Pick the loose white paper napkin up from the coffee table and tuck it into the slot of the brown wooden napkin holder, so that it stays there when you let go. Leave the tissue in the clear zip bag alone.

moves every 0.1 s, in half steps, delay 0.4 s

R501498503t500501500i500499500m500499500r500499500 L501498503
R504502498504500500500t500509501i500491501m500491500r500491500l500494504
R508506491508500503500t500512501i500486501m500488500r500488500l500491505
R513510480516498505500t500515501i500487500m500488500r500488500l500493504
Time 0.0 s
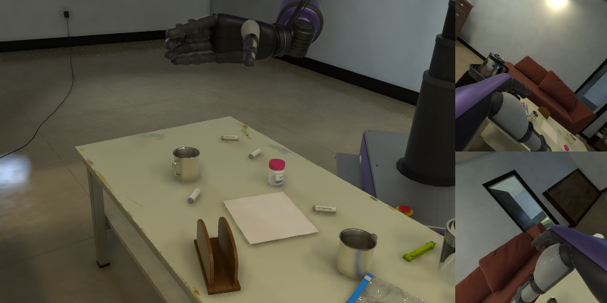C525 R492557513464514408407482534168t526482716i537682718m507683719r478684713l451681680e573519680 L659563432409525533536509593168t526518716i537318718m507317719r478316713l451319680e813553534

R516514470523498505500t500513500i500489500m500488500r500488500l501496502
R523518460529498506500t500513500i500488500m500488500r500488500l501491504
R527524453533498507500t500512500i500487500m500488500r500488500l500489504
R529524450536498506500t500513500i500488500m500488500r500488500l500489504
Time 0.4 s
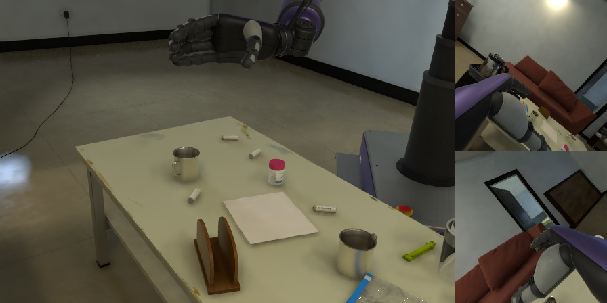C525 R493559511464519409408479532149t526495718i537668719m507671719r478672713l451673684e573520679 L659563432409525533537509593168t526518716i537318718m507317719r478316713l451319680e814553534

R529524450538498507500t500512500i500488500m500488500r500488500l500488502
R530526448538496507500t500510500i500488500m500488500r500488500l499490500e470552443
R529526450537494509500t500510500i500488500m500488500r500488500
R528526447536494506500t500510500i500488500m500488500r500488500l500491499
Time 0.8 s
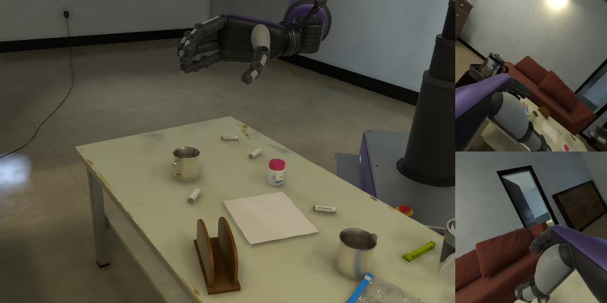C525 R498565502463539416409467525117t526511718i537652719m507656719r478656713l453655691e574527672 L659563432409525533536509593168t526518716i537318718m507317719r478316713l451319680e814553534

R528526447536494506500t500509500i500488500m500488500r500488500l500489500
R530526445538494507500t500509500i500488500m500488500r500488500l500488500 L500498500
R530528445538494507500t500509500i500488500m500488500r500488500l500488500
R530528445536494506500t500509500i500495500m500488500r500489500l500489500
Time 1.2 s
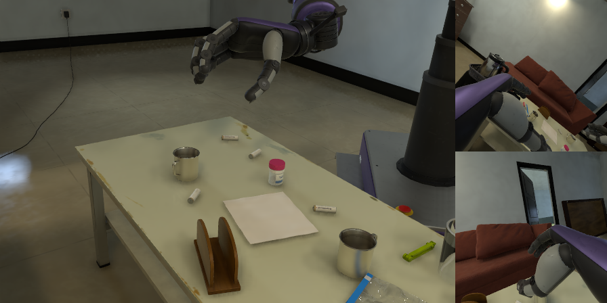C525 R504572491461559429411457513087t526525718i537636719m507640719r478640713l452644691e571538661 L659563432409525533536509593168t526518716i537318718m507317719r478316713l451319680e814553534

R530528445536494506500t500510500i500495500m500495500r500495500l500495500
R530528445536496506500t500499500i500499500m500500499r500497500l500497500
R530530445537496504500t500505499i500494499m500498499e487550386
R528534447537494504500t500503500i500499500m500498500e471540385
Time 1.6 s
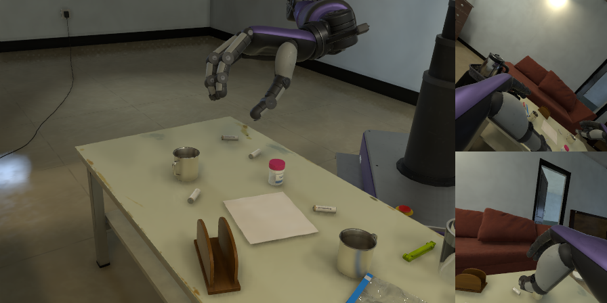C525 R510579480458574448413450498061t526536718i537622719m507624719r478624713l452628691e570549643 L659563432409525533536509593168t526518716i537318718m507317719r478316713l451319680e814553534

R525536449536494503500t500508499i500497499m500499500r500499500e462532387
R523542453533494497500t501516497i500493498m500497499e477526394
R521546452526494485500t500502500i500499500m500499500e486520402
R519554455519496474500t500506499i500498500m500498500e481514410
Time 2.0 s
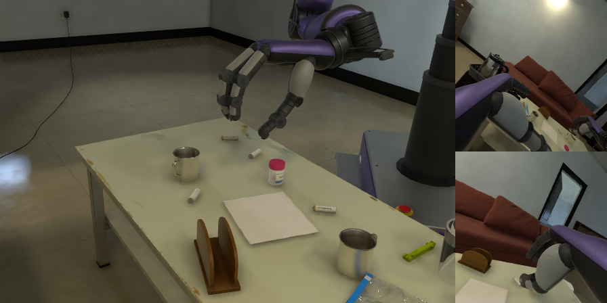C525 R516587470454583470417448482052t526542717i537618719m507621719r478622713l452625691e568559622 L659563432409525533536509593168t526518716i537318718m507317719r478316713l451319680e814553534

R515558457514498466500t499492502i500506502m500501501e471508418
R512562462512498462500e479506428
R511562464511498460500
R510560469509498463500i500501500
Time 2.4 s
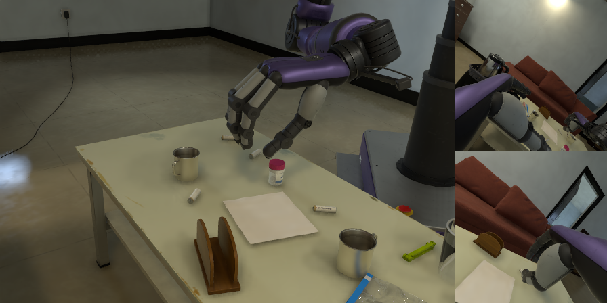C525 R521598460460591487414458471042t527550716i537616718m507619718r478621713l452625691e564564602 L659563432409525533536509593168t526518716i537318718m507317719r478316713l451319680e814553534

R507552474506498471500
R503542480504500479500
R502528485502500485500
R503516492500500493500
